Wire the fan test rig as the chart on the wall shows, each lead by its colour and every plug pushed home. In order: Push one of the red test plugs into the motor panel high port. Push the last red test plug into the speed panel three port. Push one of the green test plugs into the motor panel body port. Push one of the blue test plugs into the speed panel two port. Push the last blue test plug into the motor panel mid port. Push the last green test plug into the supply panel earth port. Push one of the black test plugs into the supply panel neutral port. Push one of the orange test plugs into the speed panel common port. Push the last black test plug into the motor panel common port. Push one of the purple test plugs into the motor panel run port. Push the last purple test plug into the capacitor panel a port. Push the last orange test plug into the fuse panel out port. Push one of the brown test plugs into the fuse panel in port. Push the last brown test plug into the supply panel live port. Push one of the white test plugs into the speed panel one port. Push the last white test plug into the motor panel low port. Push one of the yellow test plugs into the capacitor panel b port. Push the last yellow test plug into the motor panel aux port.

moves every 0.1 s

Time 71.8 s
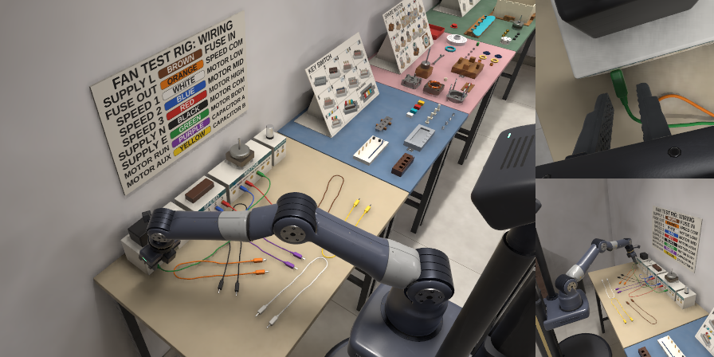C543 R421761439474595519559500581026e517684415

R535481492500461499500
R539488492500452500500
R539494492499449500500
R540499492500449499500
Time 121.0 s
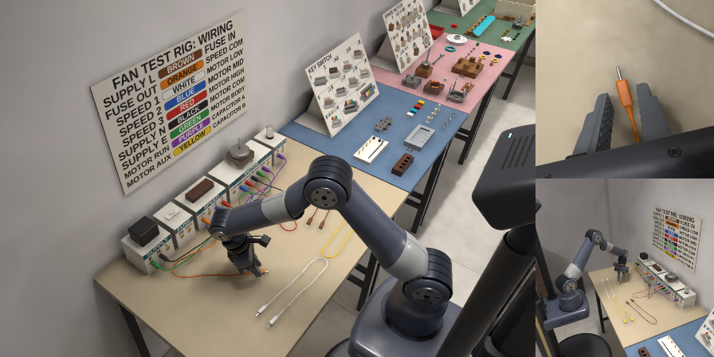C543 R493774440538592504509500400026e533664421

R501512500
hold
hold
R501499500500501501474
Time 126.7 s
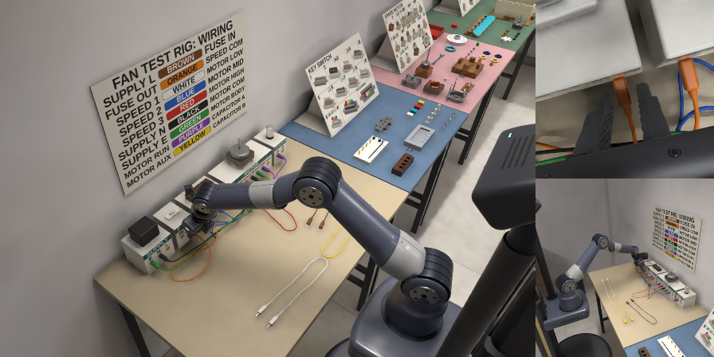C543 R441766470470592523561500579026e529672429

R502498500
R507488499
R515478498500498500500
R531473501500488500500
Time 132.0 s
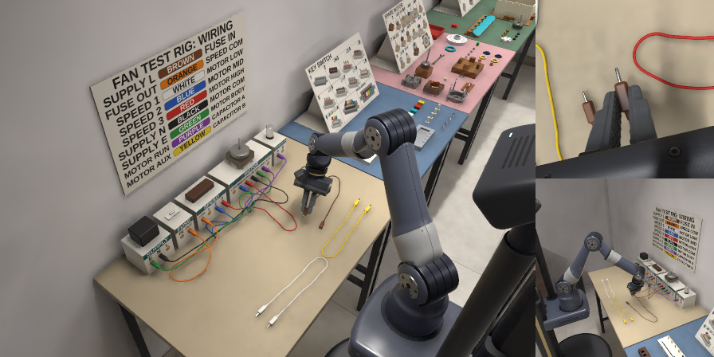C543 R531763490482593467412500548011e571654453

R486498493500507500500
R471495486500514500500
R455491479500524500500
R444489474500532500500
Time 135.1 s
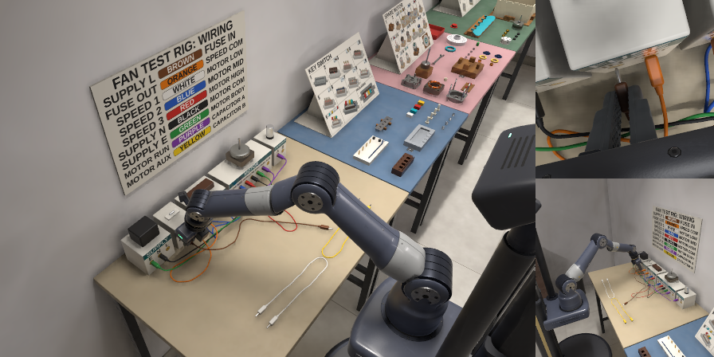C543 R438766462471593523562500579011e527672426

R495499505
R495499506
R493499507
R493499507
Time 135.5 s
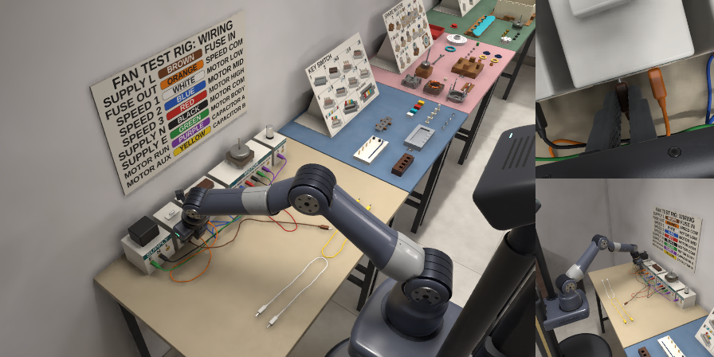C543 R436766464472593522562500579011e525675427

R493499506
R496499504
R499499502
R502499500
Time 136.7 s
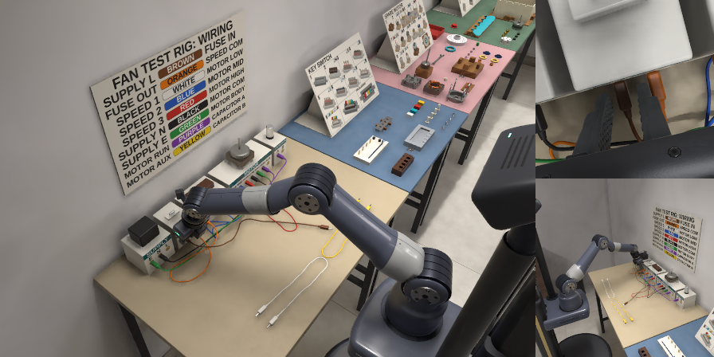C543 R436765465471593523562500579026e526675427

R518475498500505500500
R538473503500520500500
R557478510500536500500
R566490515500545500500
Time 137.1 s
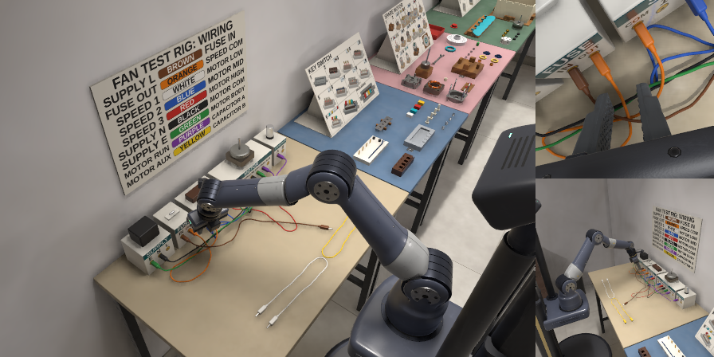C543 R454755467481593532586500551026e535663424

R569499517500550500500
R570502517500552499500
R570501517500551499500
R573502518500551499500
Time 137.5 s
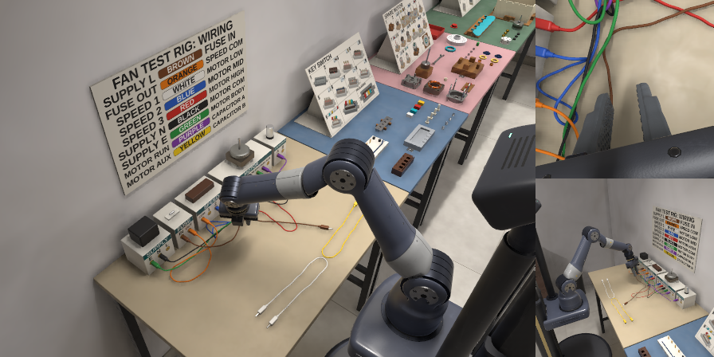C543 R484756474508593536598500478026e544655425

R575503517500552500500
R574503514500552500500
R573502512500552499500
R572501511499551499500
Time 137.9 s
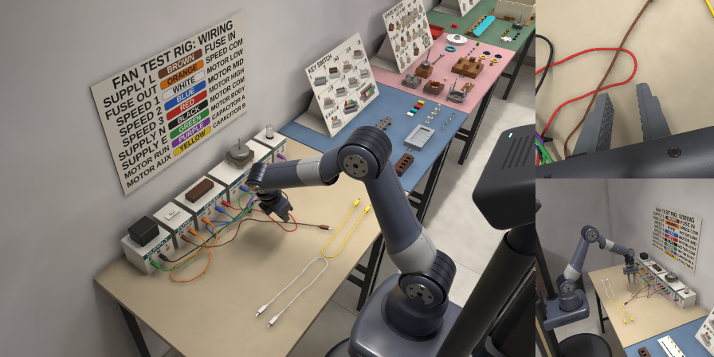C543 R515757480531593521555500416026e553651430

R570502510499551499500
R567506509500550499500
R559512508500546499500
R541518506500534499500
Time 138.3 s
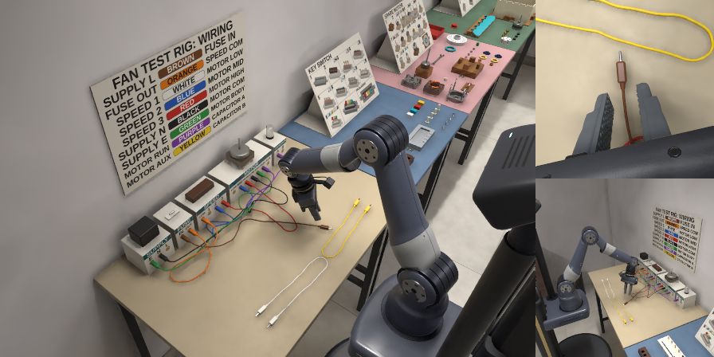C543 R542761484537593495487500401026e562650439

R524522503500521499500
R510515501500509500500
R503504500500502500500
hold
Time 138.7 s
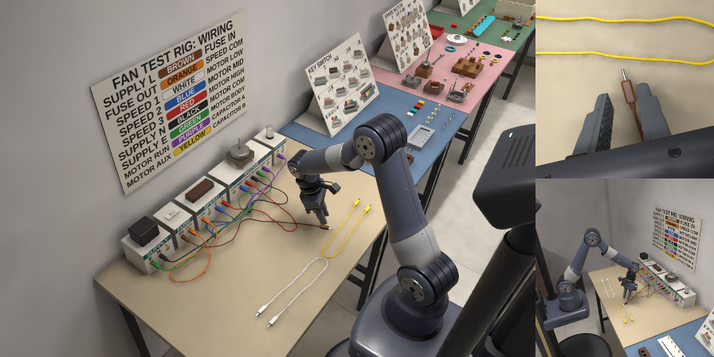C543 R546766485536593490475500403026e563652444

R500500500
hold
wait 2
R500500499
hold
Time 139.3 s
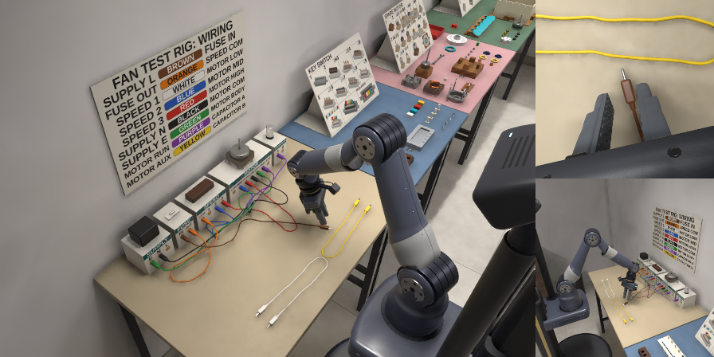C543 R546766485536593491475500403026e563652444

R500500500
hold
hold
R501510500
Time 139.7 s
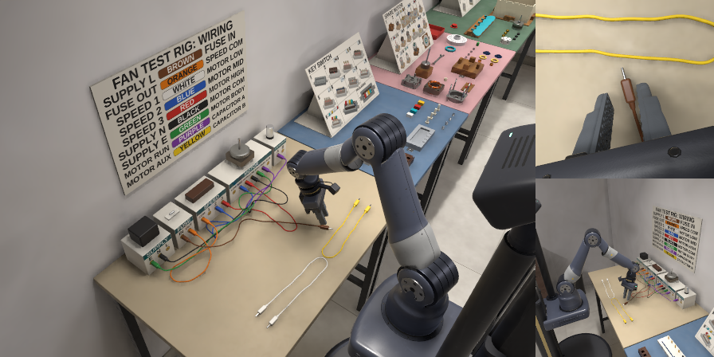C543 R546767485536593491475500403026e563652444

R500520500
R500522500
R499517500
R499510499
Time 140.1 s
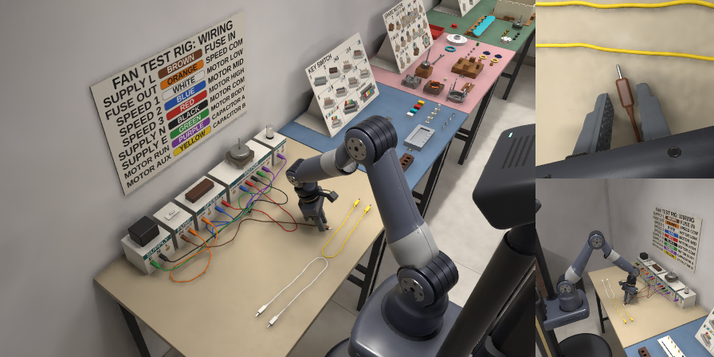C543 R545775485536593490475500403026e560656448

hold
hold
R501499500
R501499500500500500474
hold
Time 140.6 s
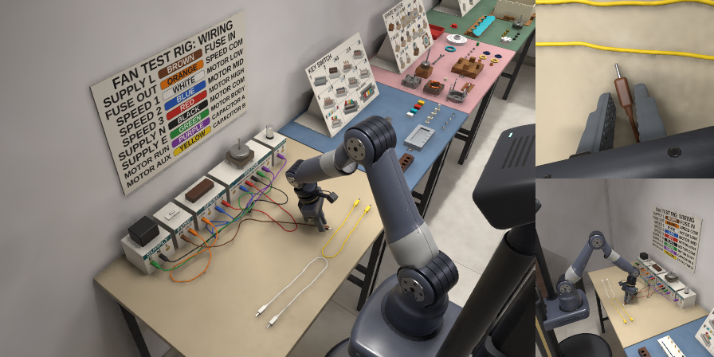C543 R545776485536593490475500403017e559657448

hold
hold
R501498500
R500487500
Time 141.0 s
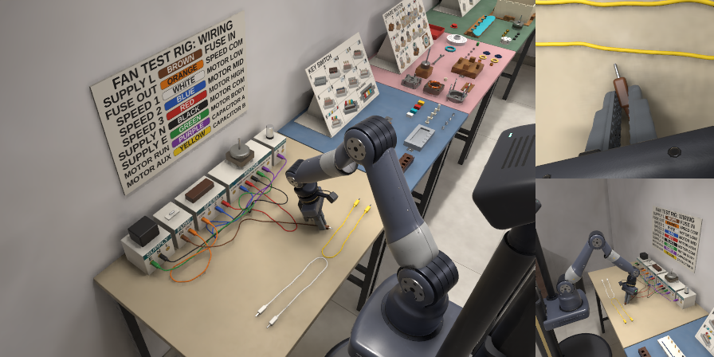C543 R545775485536593490475500403011e559657448

R498474499
R494470497
R491475496
R494484497
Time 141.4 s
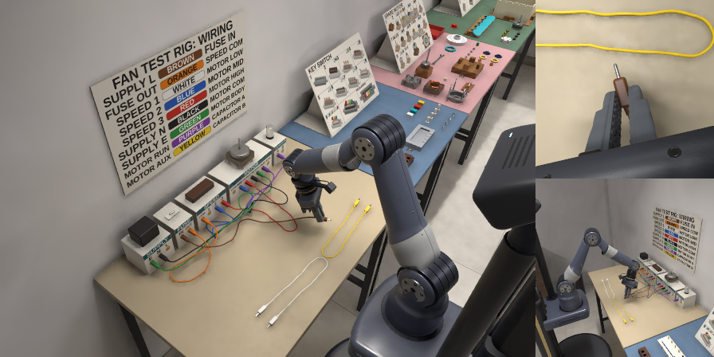C543 R542763484536593491475500403011e562652443

R498495499
hold
hold
R487497494500491500500
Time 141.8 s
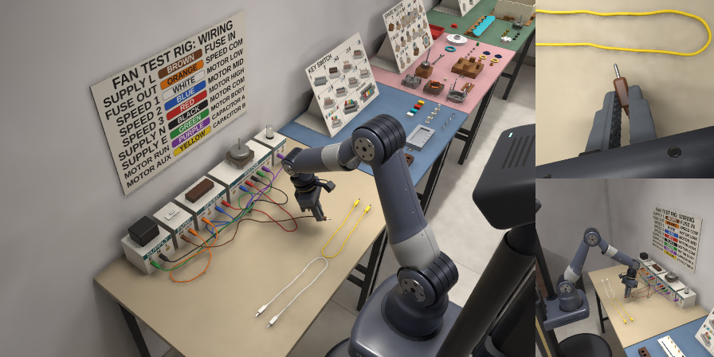C543 R542763484536593491476500403011e562652442

R471494489500480500500
R454491483500467500500
R444489480500457500500
R438489478500452500500
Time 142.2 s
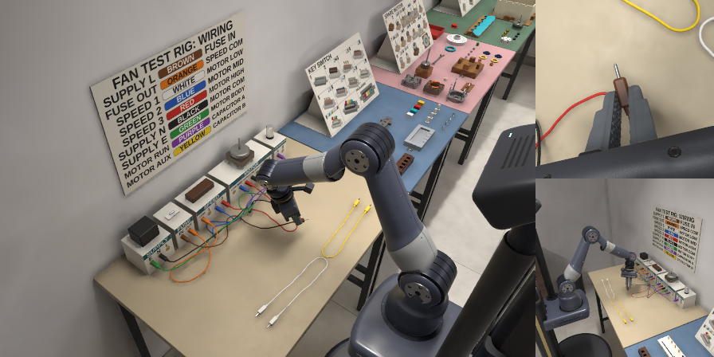C543 R520759476536592511530500405011e555652434

R436490477500451501500
R437493477500452501500
R437495477500452501500
R436497476500452501500
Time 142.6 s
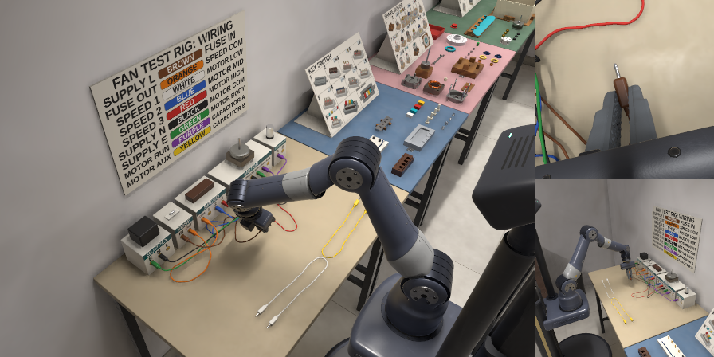C543 R492756466519593533586500449011e546653423

R434497474499451501500
R435499474499451500500
R435500473500452501500
R435502473500452501500
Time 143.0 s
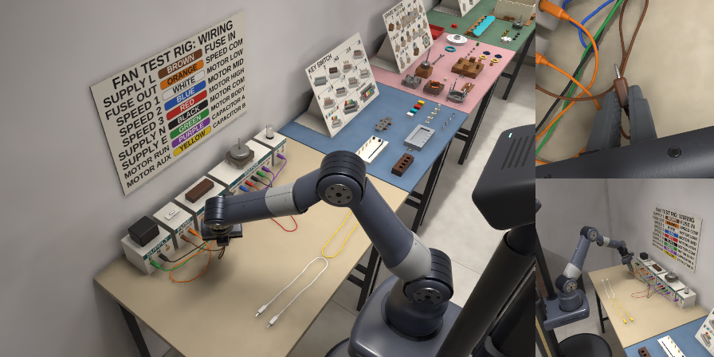C543 R463756453493593537598499520011e539657417

R433505474500451501500
R436512482499454501500
R442519490499459501500
R457521501499473501500
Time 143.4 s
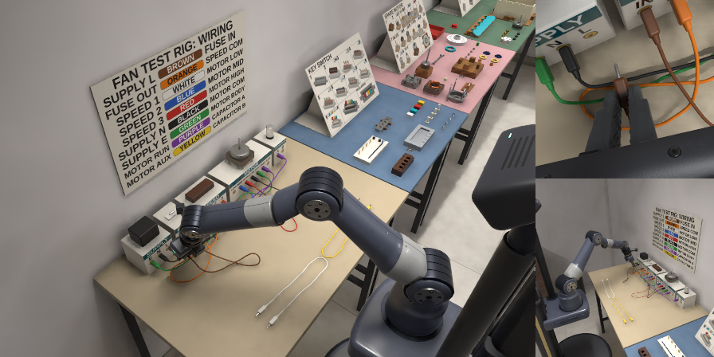C543 R437762446473593525566499575011e528668416

R474518509500487502500
R489510509
R498503504500499501500
hold
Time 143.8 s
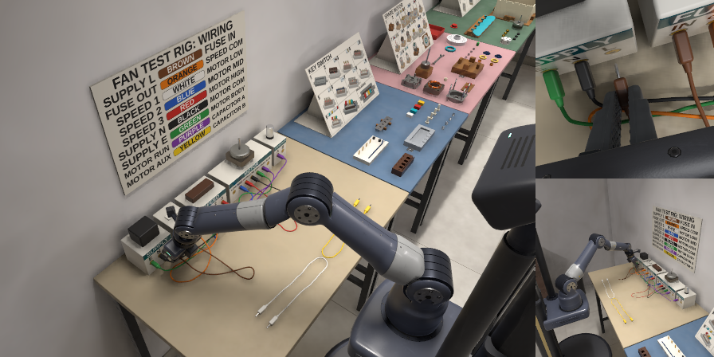C543 R432766448470592523561500579011e524674419

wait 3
R501499501
R502499502
hold
hold
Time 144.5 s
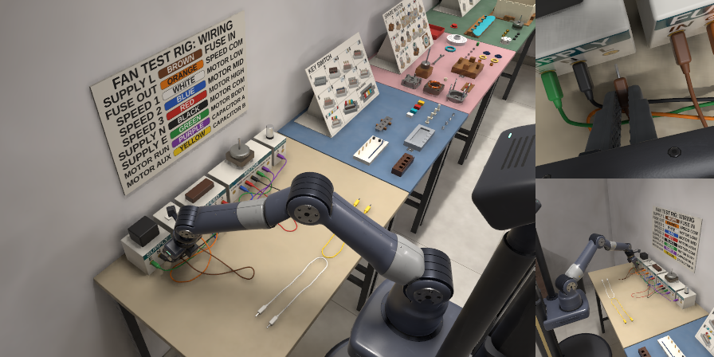C543 R432766449470592523561500579011e524674419

hold
R499497501
R497496503
R496496504
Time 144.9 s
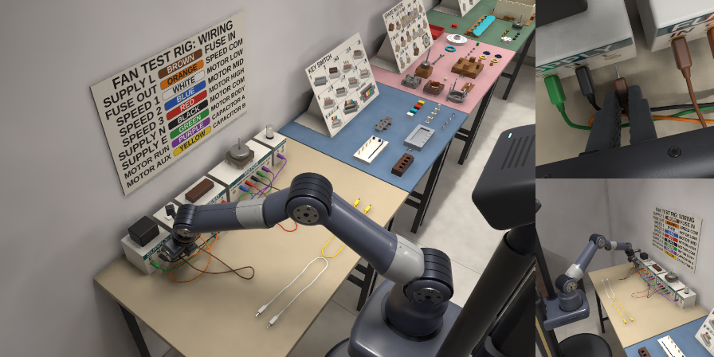C543 R431766449470593523561500579011e523675419

R495497504
R494498505
R494499506
R492497508500500501500
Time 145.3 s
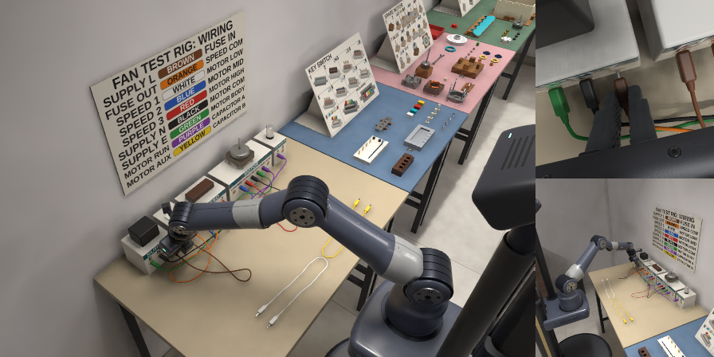C543 R428766451471593523561500579011e522678420

R492497507
R494497506
hold
R500497501
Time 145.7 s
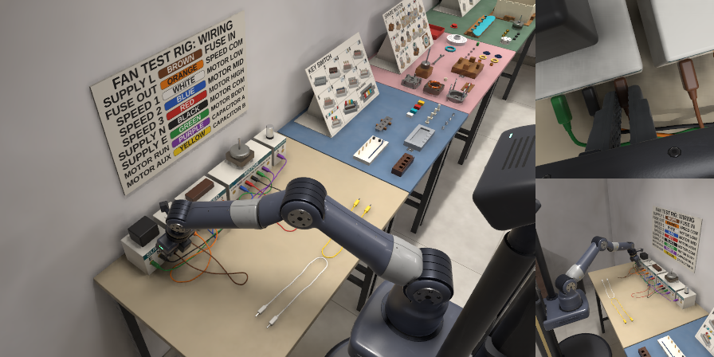C543 R427766452471593522561500579011e521680421

R502497499
R503496499
R503496499
hold
hold
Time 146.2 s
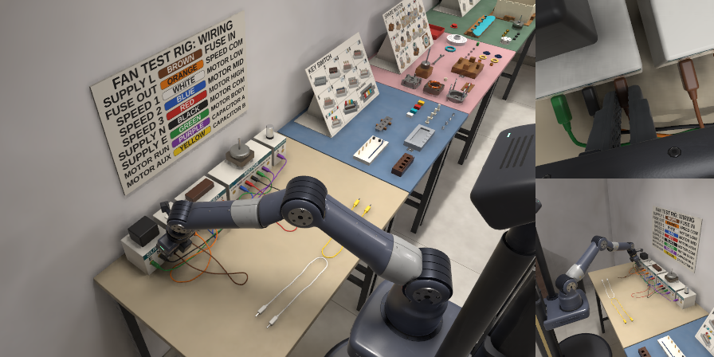C543 R427766452470593523561500579011e521679421

R503496499500500500515
hold
hold
hold
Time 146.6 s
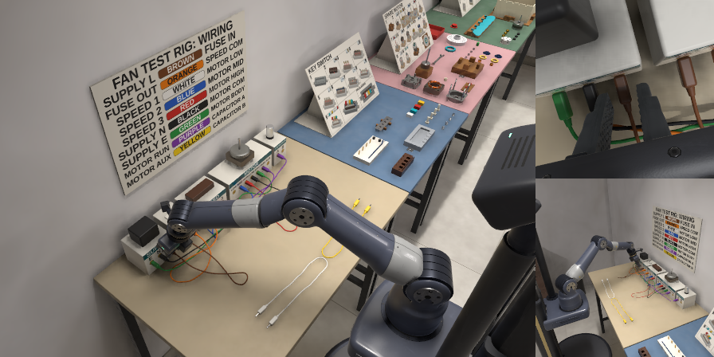C543 R428765452470593523561500579026e521678421

R504493498
R510481495
R524474487500492501500
R541476476500478500500
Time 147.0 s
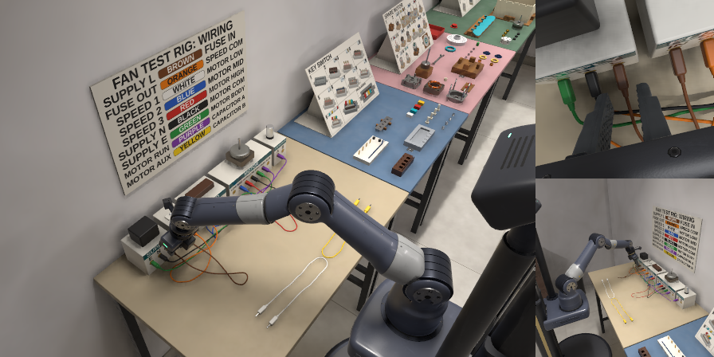C543 R432759449469593522557500582026e526671419

R554482468500468500500
R559492465500464500500
R560500463500463499500
R561503462500462499500
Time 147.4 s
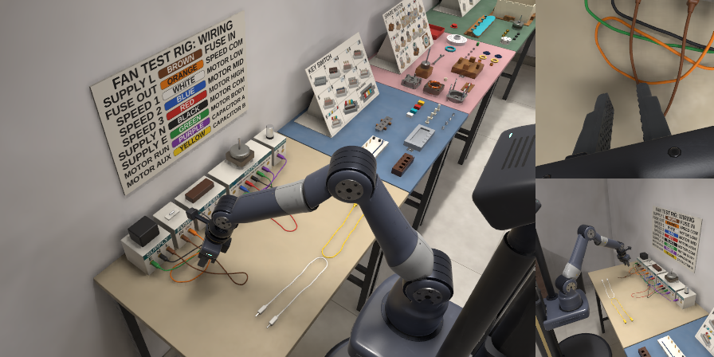C543 R453754436462592507517500599026e546652415

R561503462499462500500
R561503463499462500500
R558505465500463499500
R558509465500463499500
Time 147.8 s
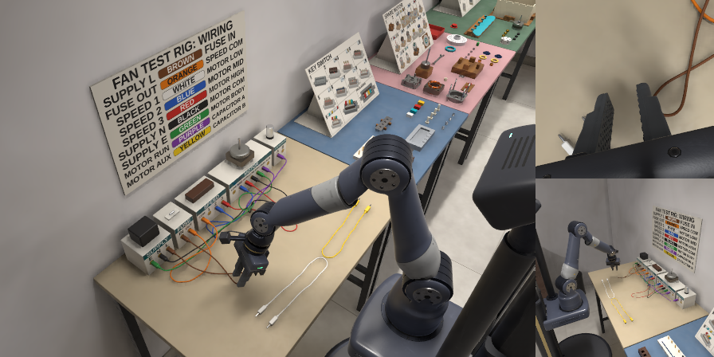C543 R482756418466593484455499589026e561643412

R547515472499469499500
R531522483499478499500
R515520492499488499500
R505510497
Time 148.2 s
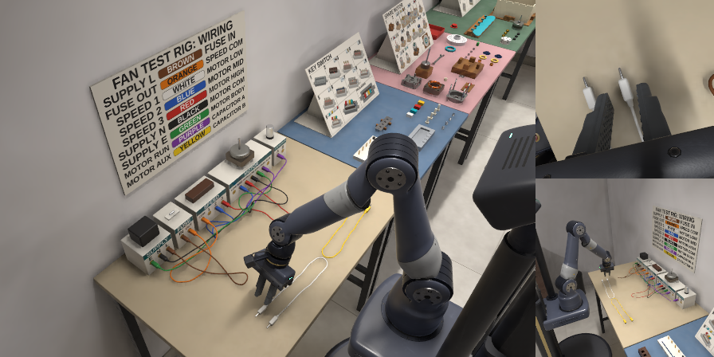C543 R496764410474593473428500570026e561643412

R502502500500499500500
hold
hold
R500511500
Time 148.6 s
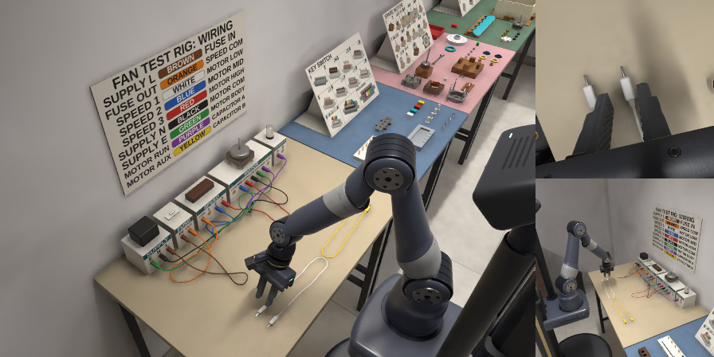C543 R496765410474593473428500569026e561643412

R500522500500499500500
R500525500
R500520500
R501512500
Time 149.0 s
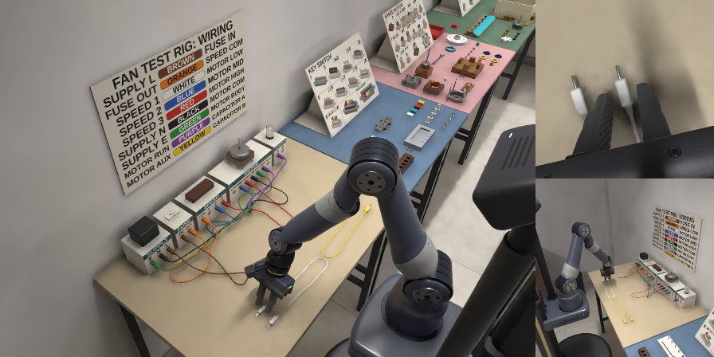C543 R496774410475593473427500568026e553647415

hold
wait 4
R500499500
hold
hold
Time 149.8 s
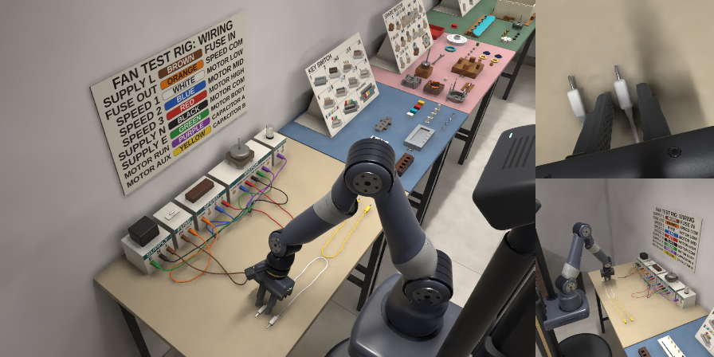C543 R496775409474593473427500568026e552648415

hold
R501500500500499500474
hold
hold
R500499500
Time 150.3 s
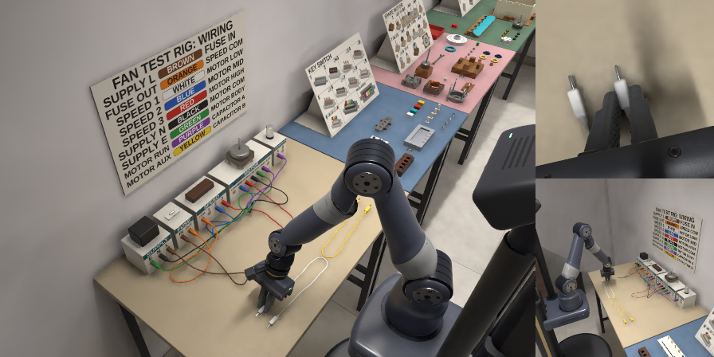C543 R496775409475593472426500568011e552648415

hold
hold
R501493501
R500480502
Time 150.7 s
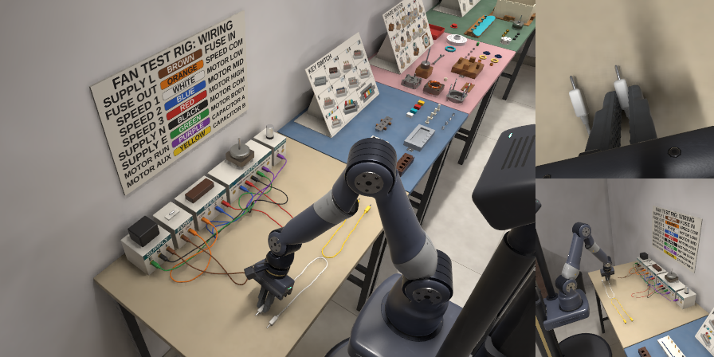C543 R496773410475593472426500568011e553647415

R498472505
R496472508
R497479508
R499489505
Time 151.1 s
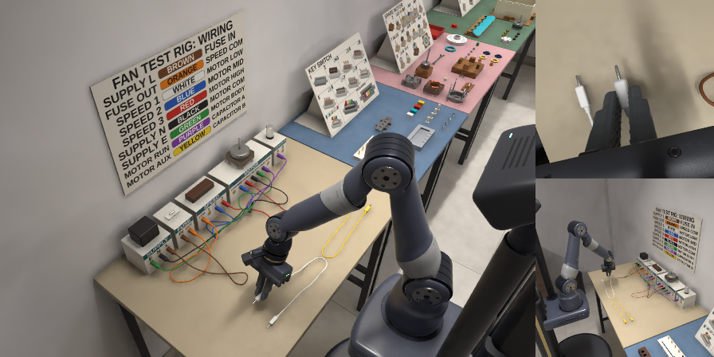C543 R494763412475593473426500568011e560643413

hold
hold
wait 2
R495497513500507500500
R489493528500515500500
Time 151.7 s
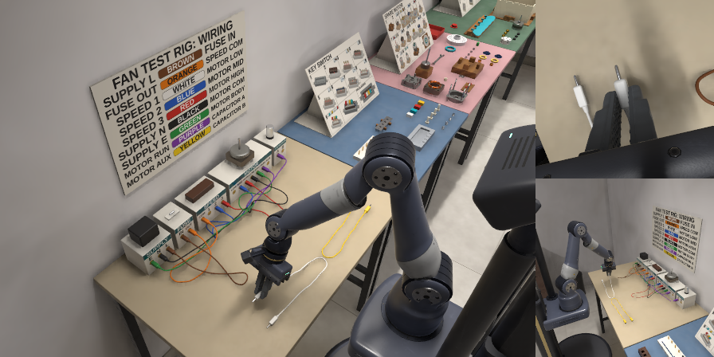C543 R493762414474593474429500571011e561643414

R482489543500525500500
R477486553500532500500
R475487559500536500500
R475489561501537501500
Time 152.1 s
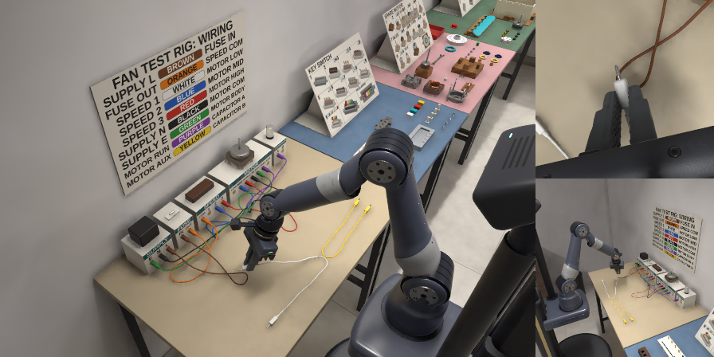C543 R484757436465593486466501594011e560644419

R475492562501537501500
R475497562501537500500
R475503563501537500500
R475507562501536500500
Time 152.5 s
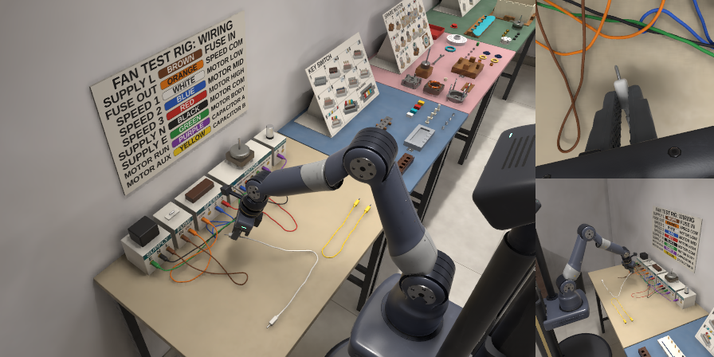C543 R473756463464593508521500598011e553650427

R473513556501534500500
R472519547501531501500
R477519531501519501500
R483516519501509500500
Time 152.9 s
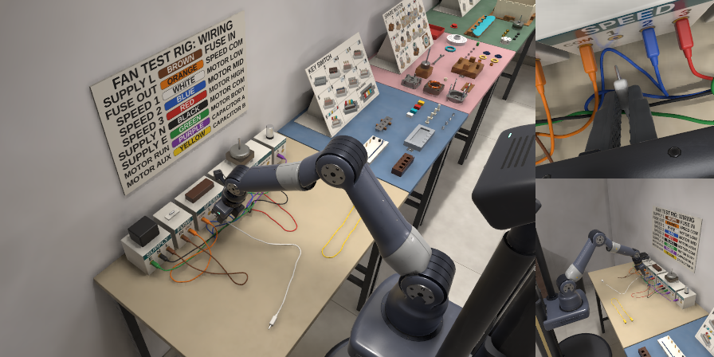C543 R463762482470593521558500581011e541662435

R492508509
R498502502
hold
hold
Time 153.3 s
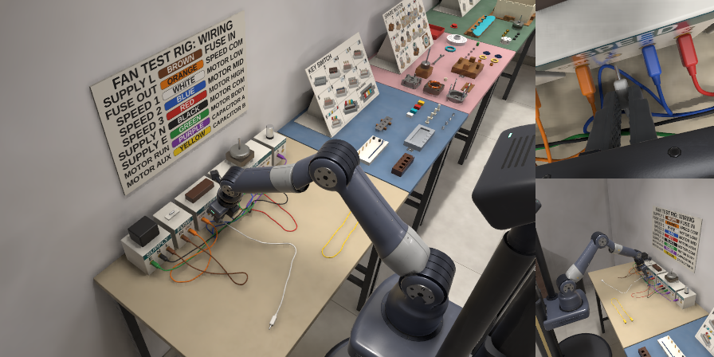C543 R459766485471593523561499579011e538665436

R500500501
R498500503
R497499504
R496498504
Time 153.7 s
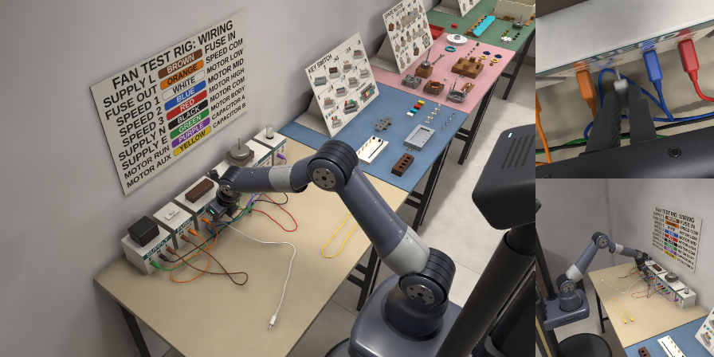C543 R458766486471593523561499579011e537666437

R495498504
R494498505500500501500
R493499506
R493499506
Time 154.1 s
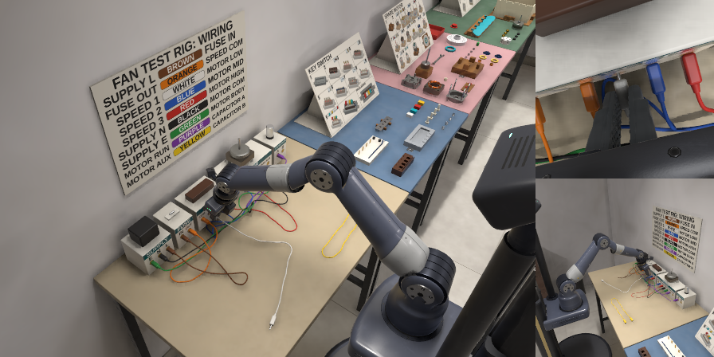C543 R456766488471593523561500579011e536668438

R494499505
hold
R500500500
R503500498
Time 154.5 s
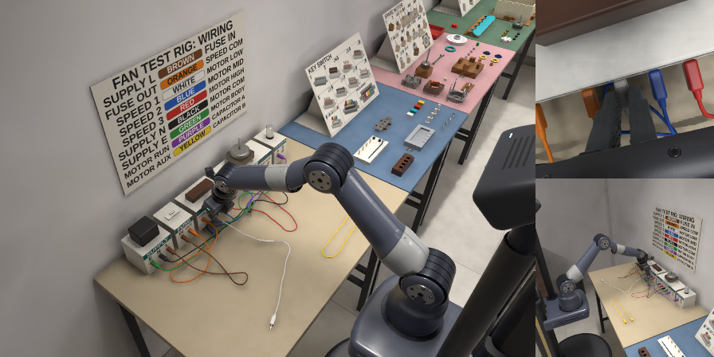C543 R455766489471593523561500579011e536669439

hold
hold
R503500498499500499515
hold
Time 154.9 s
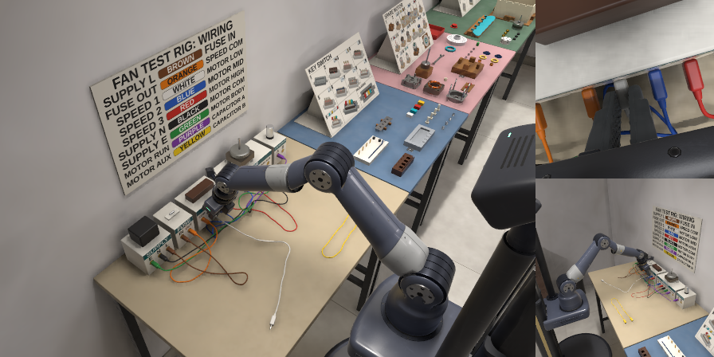C543 R455766489470593523561500579015e536669438

hold
hold
R502496499
R507486494500499500500
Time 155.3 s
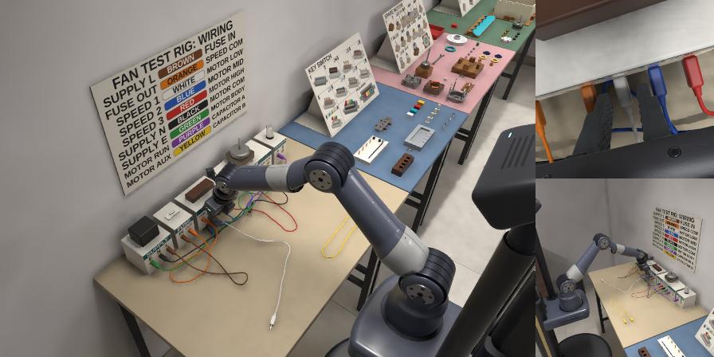C543 R456766488471593523561500579026e536668438

R513475485500496500500
R521473467500483500500
R527479450500470500500
R531489441500463500500
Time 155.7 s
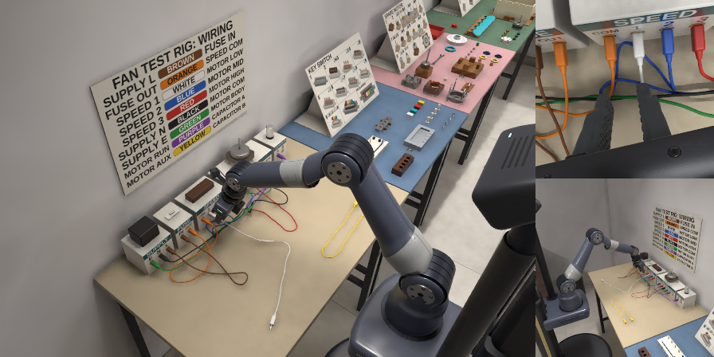C543 R464756475466593515541500591026e546656431

R532497437500459500500
R533501436500459500500
R533501436499459500500
R534501436499459500500
